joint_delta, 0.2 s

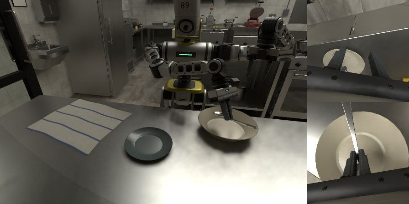R joints 84 -17 -70 54 -121 77 -154, 529 204 69, 37 33 -87, 66 -75 0, 7. L joints 115 78 -80 118 -71 108 -161, 343 326 185, 15 -7 -99, 42 91 0, 52. Torso joints 359. Camera 1146 39 453, -85 -20 -48, -22 98 -1

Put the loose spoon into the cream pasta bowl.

R495502497502498497501493
